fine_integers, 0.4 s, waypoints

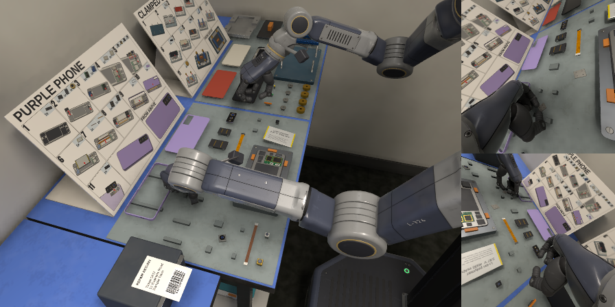R 531 -227 68, 0 0 -100, 84 55 0, 9, tips 17 30 107, 18 65 108, 7 43 74, -10 40 66, -21 39 60. L 608 94 -4, 0 0 -100, -67 74 0, 2, tips 17 -34 107, 18 -58 108, 7 -44 74, -10 -40 66, -22 -39 59. Base. Camera 346 537 636, 23 -67 -71, -95 -30 -3
53055,-22741,6780,-14923,-27586,-7,943,1725,2966,10654,1770,6481,10803,651,4339,7408,-993,4038,6618,-2090,3863,5954,60804,9424,-377,-11272,29283,15,201,1719,-3366,10690,1834,-5754,10805,663,-4379,7408,-1028,-4035,6632,-2152,-3917,5932,0,0,0

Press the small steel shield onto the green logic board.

53076,-22724,6772,-14922,-27583,-3,959,1722,3017,10651,1737,6492,10797,648,4339,7419,-996,4052,6584,-2143,3884,5872,60751,9520,134,-11275,29302,73,0,1831,-3666,10489,1938,-5399,10590,663,-4379,7108,-1028,-4035,6332,-2052,-3917,5632,11,11,-2
